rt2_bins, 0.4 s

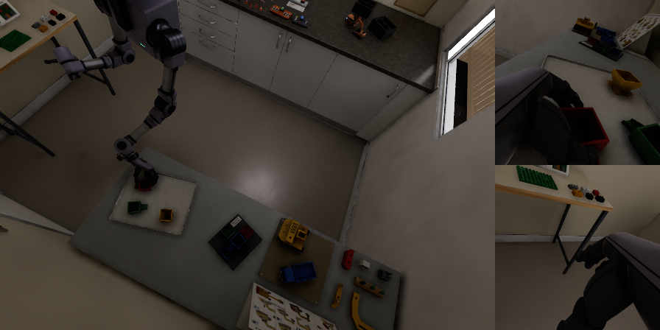R 333 -393 91, 15 -8 -99, -45 -89 0, 96, tips 15 -12 123, 26 105 124, 5 106 125, -16 106 122, -40 102 103. L 493 432 32, 58 55 -60, 69 -72 1, 54, tips 15 -11 124, 23 -80 126, 5 -81 125, -11 -40 66, -27 -38 60. Base. Camera 595 987 1252, -41 -18 -90, -64 76 14

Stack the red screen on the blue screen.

0 128 128 128 128 128 128 0 128 128 128 128 128 128 128 128 128 128 128 128 128 128 128 128 128 132 128 128 124 163 131 94 116 126 145 124 128 146 122 128 128 124 128 128 125 128 128 128
